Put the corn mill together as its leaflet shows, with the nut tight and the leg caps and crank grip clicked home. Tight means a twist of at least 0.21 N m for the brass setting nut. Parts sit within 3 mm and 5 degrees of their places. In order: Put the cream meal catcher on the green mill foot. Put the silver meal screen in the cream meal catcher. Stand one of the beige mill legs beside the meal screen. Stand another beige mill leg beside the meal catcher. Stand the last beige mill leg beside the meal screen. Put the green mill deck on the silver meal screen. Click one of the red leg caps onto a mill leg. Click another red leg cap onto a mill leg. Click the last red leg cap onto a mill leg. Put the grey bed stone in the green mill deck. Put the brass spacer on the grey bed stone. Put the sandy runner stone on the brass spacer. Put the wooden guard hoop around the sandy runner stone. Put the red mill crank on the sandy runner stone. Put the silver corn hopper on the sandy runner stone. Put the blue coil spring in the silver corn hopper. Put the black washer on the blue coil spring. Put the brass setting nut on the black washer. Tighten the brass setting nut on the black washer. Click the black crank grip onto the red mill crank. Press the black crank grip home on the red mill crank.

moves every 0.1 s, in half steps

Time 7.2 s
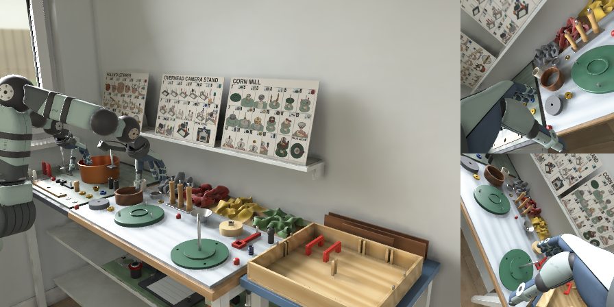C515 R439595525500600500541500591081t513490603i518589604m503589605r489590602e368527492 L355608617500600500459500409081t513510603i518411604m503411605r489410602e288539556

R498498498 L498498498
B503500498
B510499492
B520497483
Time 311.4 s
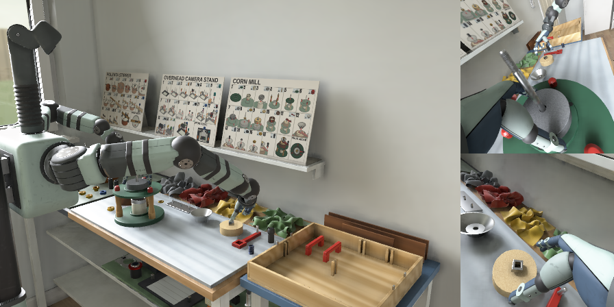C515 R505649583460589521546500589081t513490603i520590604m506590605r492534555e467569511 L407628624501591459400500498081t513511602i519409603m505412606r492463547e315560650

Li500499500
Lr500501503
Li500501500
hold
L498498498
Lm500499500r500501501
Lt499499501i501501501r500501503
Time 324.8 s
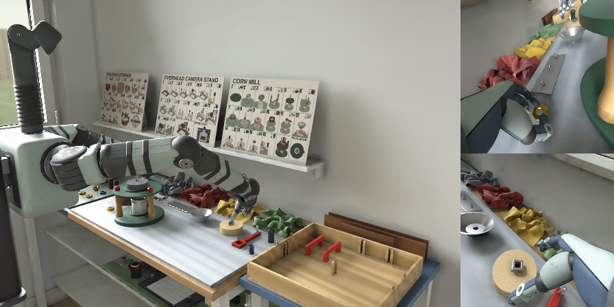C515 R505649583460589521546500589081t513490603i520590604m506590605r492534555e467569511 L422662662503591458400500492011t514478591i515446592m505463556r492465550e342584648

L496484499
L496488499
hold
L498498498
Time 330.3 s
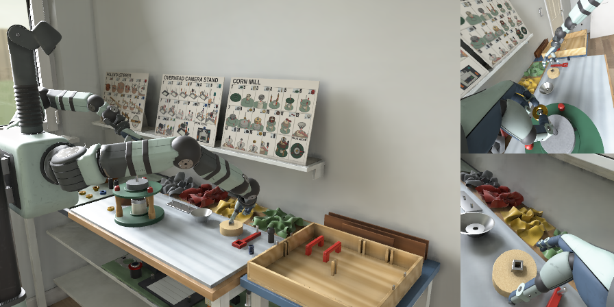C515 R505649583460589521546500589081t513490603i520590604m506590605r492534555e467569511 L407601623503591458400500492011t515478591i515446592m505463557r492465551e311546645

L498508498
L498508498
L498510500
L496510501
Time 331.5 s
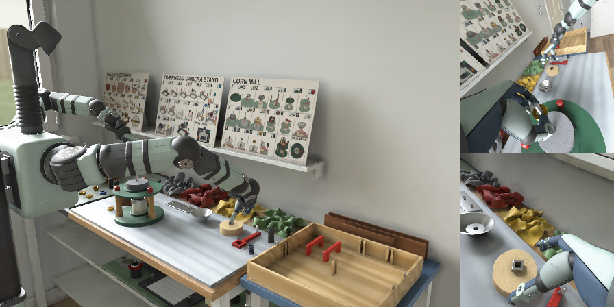C515 R505649583460589521546500589081t513490603i520590604m506590605r492534555e467569511 L407606623503591458400500492011t515478591i515446592m505463557r492465551e312548646

L496500501
L496502501
L496506499
L498506498
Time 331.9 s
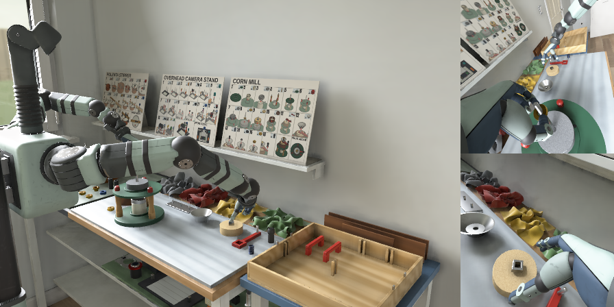C515 R505649583460589521546500589081t513490603i520590604m506590605r492534555e467569511 L407607623503591458400500492011t514478591i515446592m505463557r492465551e312548646

L498506498
L498506498
L498508498
L498506500
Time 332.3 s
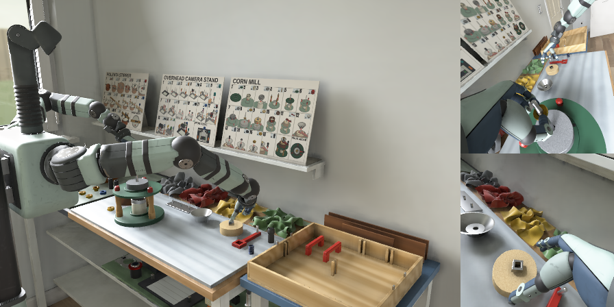C515 R505649583460589521546500589081t513490603i520590604m506590605r492534555e467569511 L407609623503591458400500492011t514478591i515446592m505463557r492465551e312549646

L498506500
L498508498
L498510498
L498512500
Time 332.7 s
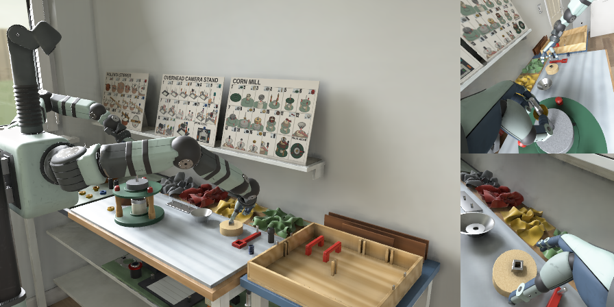C515 R505649583460589521546500589081t513490603i520590604m506590605r492534555e467569511 L407610623503591458400500492011t514478591i515446592m505463557r492465551e313549647

L496512501
L496510499
L498510498
L498510500
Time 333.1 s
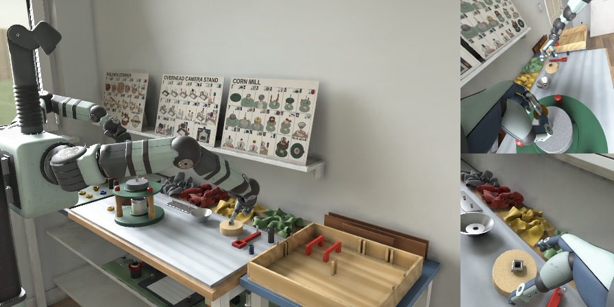C515 R505649583460589521546500589081t513490603i520590604m506590605r492534555e467569511 L407613623503591458400500492011t514478591i515446592m505463557r492465551e313550647

L498510500
L498510500
L498512498
L498512500
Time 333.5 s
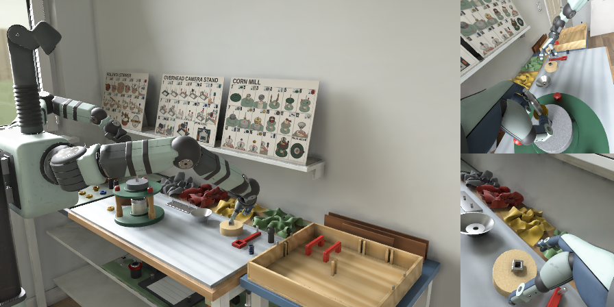C515 R505649583460589521546500589081t513490603i520590604m506590605r492534555e467569511 L407615623503591458400500492011t514478591i515446592m505463557r492465551e314551648

L496510501
L496510501
L496510499
L498512498
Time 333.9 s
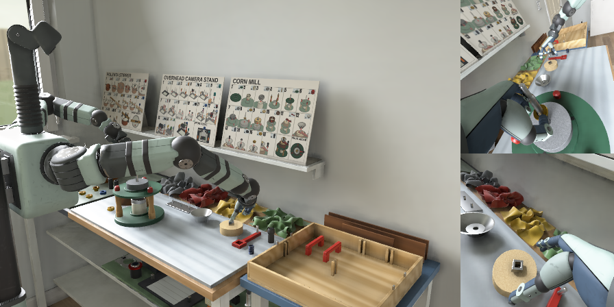C515 R505649583460589521546500589081t513490603i520590604m506590605r492534555e467569511 L407618623503591458400500492011t514478591i515446592m505463557r492465551e314552648

L498510498
L498510498
L496510499
L496512499
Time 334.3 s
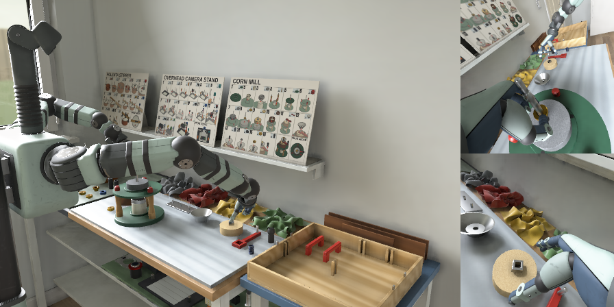C515 R505649583460589521546500589081t513490603i520590604m506590605r492534555e467569511 L407620623503591458400500493011t514478591i515446592m505463557r492465551e314553648

L496510499
L498512498
L498512500
L498512500
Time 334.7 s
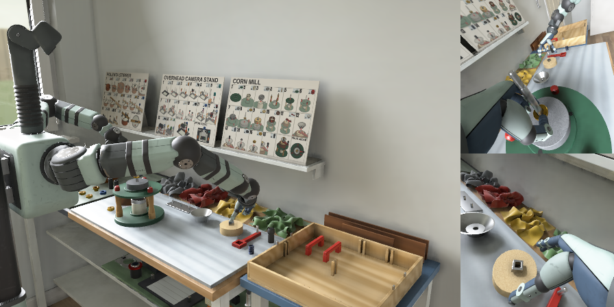C515 R505649583460589521546500589081t513490603i520590604m506590605r492534555e467569511 L407623623503591458400500492011t514478591i515446592m505463557r492465551e315555649

L498510500
L496510499
L496510499
L496510499
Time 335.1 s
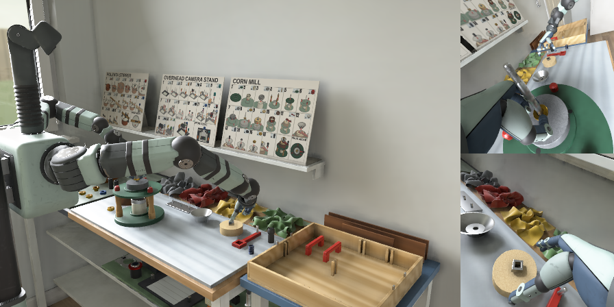C515 R505649583460589521546500589081t513490603i520590604m506590605r492534555e467569511 L407625623503591458400500493011t514478591i515446592m505463557r492465551e315556649

L496508501
L496506499
L498506498
L498506498
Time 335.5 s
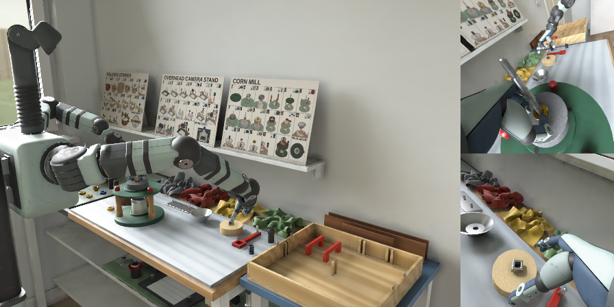C515 R505649583460589521546500589081t513490603i520590604m506590605r492534555e467569511 L407627623503591458400500492011t514478591i515446592m505463557r492465551e316556649

L498498498
hold
L498498500
hold
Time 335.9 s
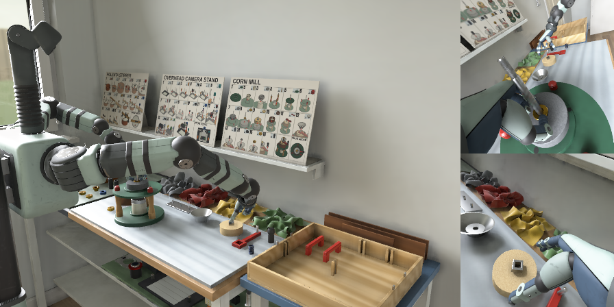C515 R505649583460589521546500589081t513490603i520590604m506590605r492534555e467569511 L407627623503591458400499492011t514478591i515446592m505463557r492465551e316556649

hold
hold
Lt500499499
Li500501500
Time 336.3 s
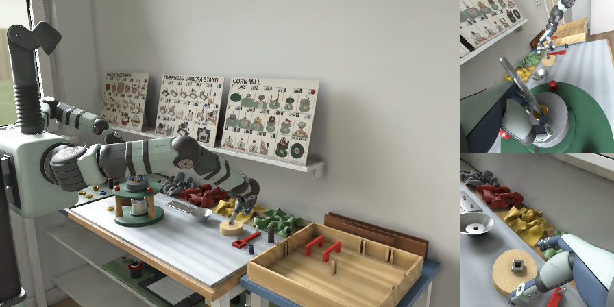C515 R505649583460589521546500589081t513490603i520590604m506590605r492534555e467569511 L407627623503591458400500492011t514478591i515446592m505463557r492465551e316556649

Lt500501500i500499500
hold
Li500499500
Lt500503500i500496500m500500501r500500501
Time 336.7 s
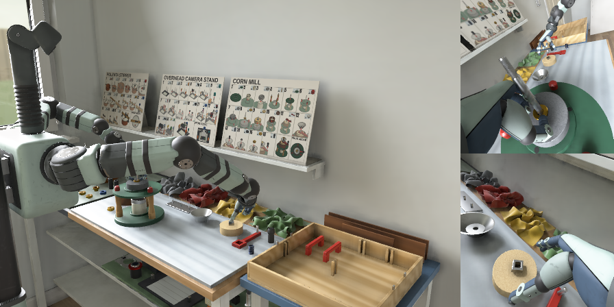C515 R505649583460589521546500589081t513490603i520590604m506590605r492534555e467569511 L407627623503591458400500492012t514479591i514445592m505463557r492465551e316556649

Lt499506500i499493500m500500503r500501503
Lt499509501i499491500m500500504r500501503
Lt498508500i499491499m500500504r500501503
Lt500504500r500500502
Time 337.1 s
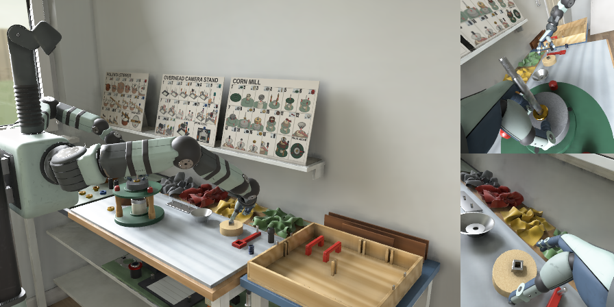C515 R505649583460589521546500589081t513490603i520590604m506590605r492534555e467569511 L407627623503591458400500492026t512488591i513435592m505463561r492466554e316556649

hold
Li500499500r500500501
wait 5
L497494507
L495488517
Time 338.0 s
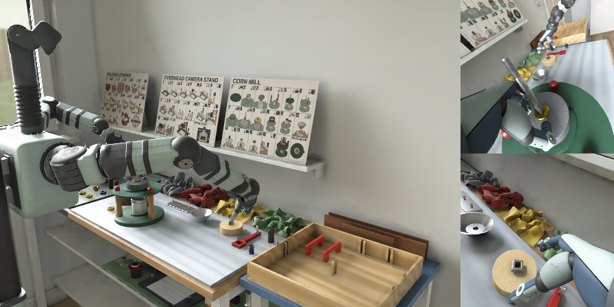C515 R505649583460589521546500589081t513490603i520590604m506590605r492534555e467569511 L407626624503591458400500493028t513488591i513433591m505463562r492466555e316556649

L495480533
L495474545
L494470562t499504501i499496502
L490468575t499504503i499497503
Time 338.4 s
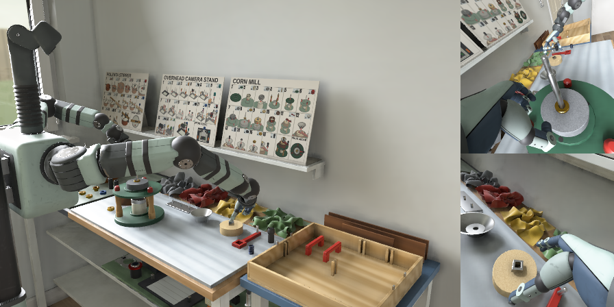C515 R505649583460589521546500589081t513490603i520590604m506590605r492534555e467569511 L406621634503591458400500493030t513490591i513431592m505463562r492466555e313555649

L483472584500498500500t499503501i499497501
L477484585500496500500t500505504i500495504
L468506576498492498500t500508507i500492507
L458530564493486497500t500510511i500490511
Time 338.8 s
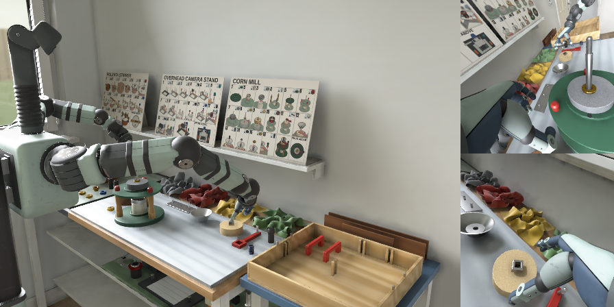C515 R505649583460589521546500589081t513490603i520590604m506590605r492534555e467569511 L402620651505590457401500488041t513497598i512423599m505463562r492466555e310555649

L450548555491484497500t501510509i500491509
L446556553492484499500t503509504i501491503
L444558554494484499500t500507501i501494500
L446556553493484497500t499505499
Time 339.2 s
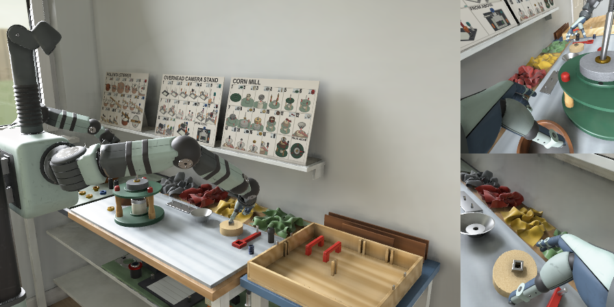C515 R505648583460589521546500589081t513490603i520590604m506590605r492534555e467569511 L391631663512587452403500477058t514508604i513412604m505463562r492466555e303562650

L456556542493488497500
L472554525496492499500
L487548510
L496538501
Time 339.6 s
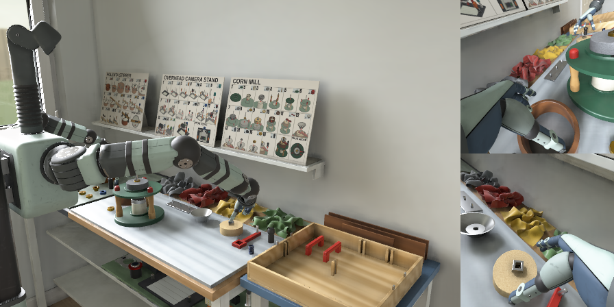C515 R505648583460589521546500589081t513490603i520590604m506590605r492534555e467569511 L386642668515586451404501472060t512510603i513411604m505463562r492466555e301568650

L499520496
L498506498
L498500498
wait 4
L500496498
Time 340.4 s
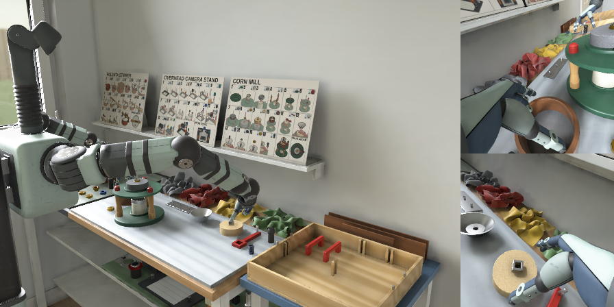C515 R505649583460589521546500589081t513490603i520590604m506590605r492534555e467569511 L386644668515586451404501472060t512510603i513411604m505463562r492466555e302569651

hold
L500498498
hold
hold
R498502498
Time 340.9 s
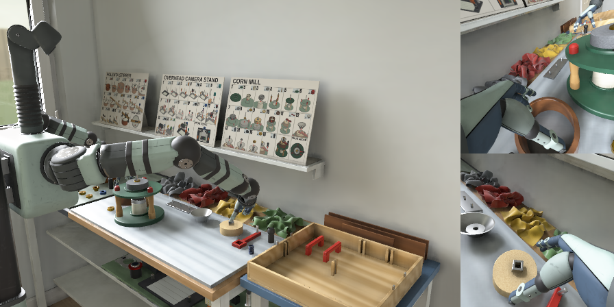C515 R505649583460589521546500589081t513490603i520590604m506590605r492534555e467569511 L386644668515586451404501472060t512510603i513411604m505463562r492466555e302569651

R498506498
R498510498
R500514498
R500522498
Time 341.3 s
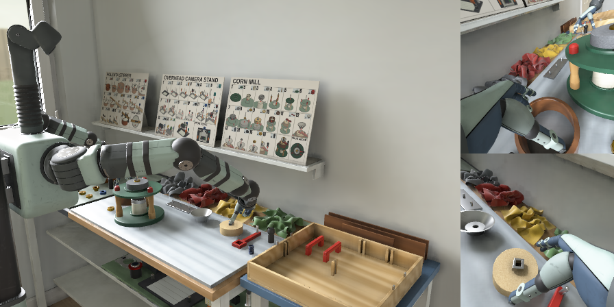C515 R505651583460589521546500589081t513490603i520590604m506590605r492534555e467571511 L386644668515586451404501472060t512510603i513411604m505463562r492466555e302569651

R500526498
R498526498
R498524498
R498522498
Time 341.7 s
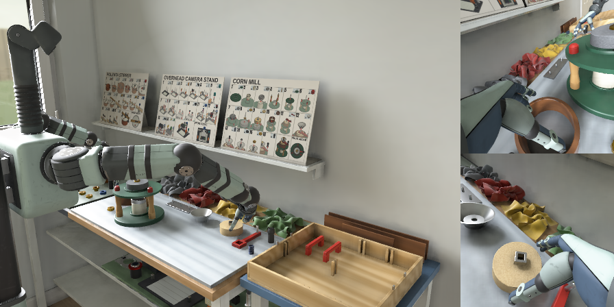C515 R505656583460589521546500589081t513490603i520590604m506590605r492534555e467576513 L386644668515586451404501472060t512510603i513411604m505463562r492466555e302569651

R498518498
R500512498
R498508498
R498504498
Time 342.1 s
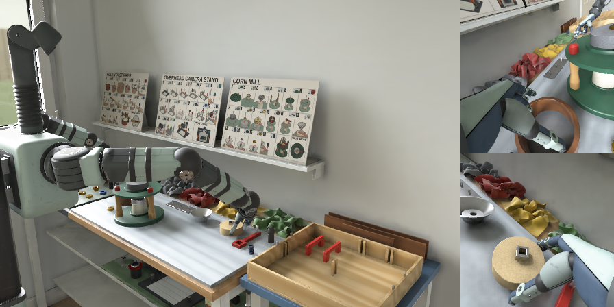C515 R505660583460589521546500589081t513490603i520590604m506590605r492534555e467579514 L386644668515586451404501472060t512510603i513411604m505463562r492466555e302569651

hold
hold
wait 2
R494498499
R492498501
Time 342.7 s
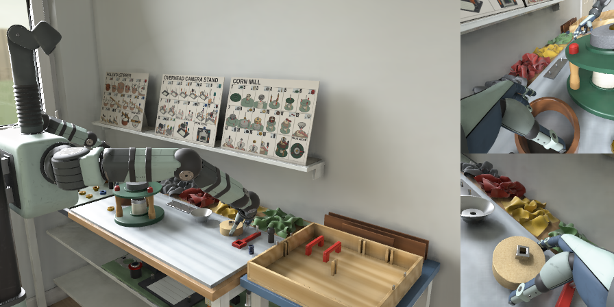C515 R505660583460589521546500589081t513490603i520590604m506590605r492534555e467579514 L386644668515586451404501472060t512510603i513411604m505463562r492466555e302569651

R490498504
R487496504
R485496505
R487498504i500499500
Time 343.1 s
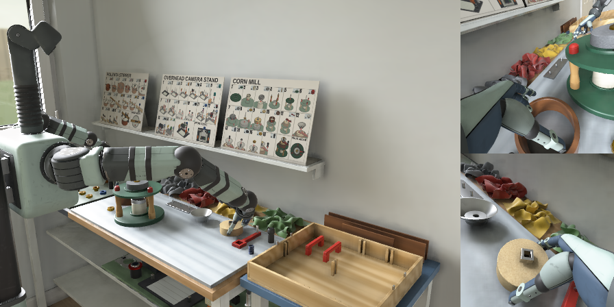C515 R503660584460589521546500589081t513490603i520590604m506590605r492534555e467577514 L386644668515586451404501472060t512510603i513411604m505463562r492466555e302569651

R486500502
R488498502
R488498504
hold
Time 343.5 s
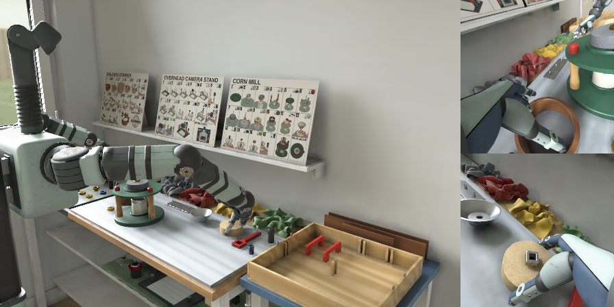C515 R501660585460589521546500589081t513489603i520589604m506590605r492534555e467576514 L386644667515586451404501472060t512510603i513411604m505463562r492466555e302569651

R492498501
hold
hold
Rt500501500i500498501m500499500r500500501
Ri500495502m500496500
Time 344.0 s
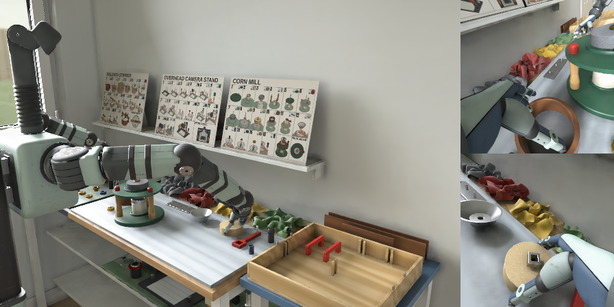C515 R500660585460589521546500589081t512489603i520590604m506590605r492534555e467576514 L386644667515586451404501472060t512510603i513411604m505463562r492466555e302569651

Rm500495500
R498500498i500496501m500495500
Ri500498501m500495500
Rt500508502i500498501m500499500
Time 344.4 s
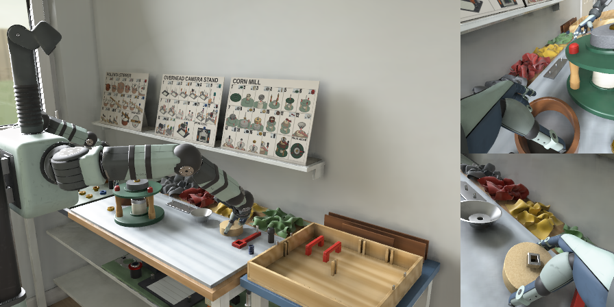C515 R501660586460589521546500589081t512489603i520589604m506585605r492534556e467576514 L386644668515586451404501472060t512510603i513411604m505463562r492466555e302569651

Rt501522504i500491503m500493501r500500498
Rt501534503i499483504m500487501
R498498498t502541500i499478504m499481500r500500497
R498496500i498477504
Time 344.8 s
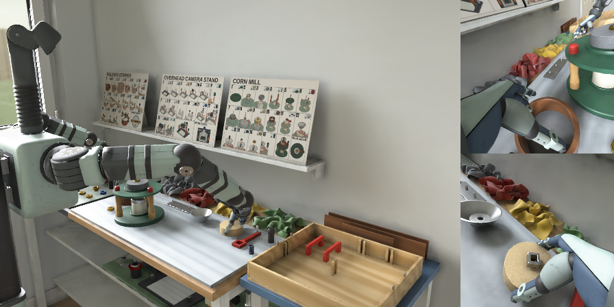C515 R501660585460589521546500589081t511493604i520588605m505585606r492534554e467576514 L386644667515586451404501472060t512510603i513411604m505463562r492466555e302569651

R498492500m499481499r500500498
R496488501r500500498
R498482500m500480499r500500498
R498476500
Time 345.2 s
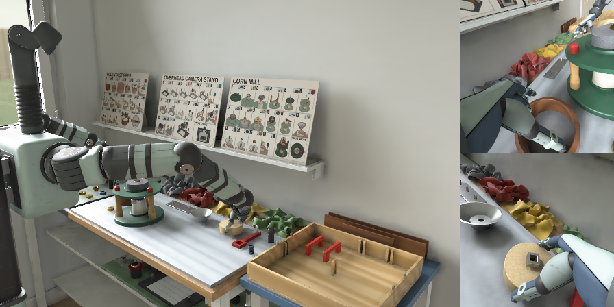C515 R500658586460589521546500589080t511494604i519588605m505585606r492534551e467574514 L387644668515586451404500472060t512510603i513411604m505463562r492466555e302569651

R498470500t503538500r500500498
R500466498
R502472498
Rr500501498
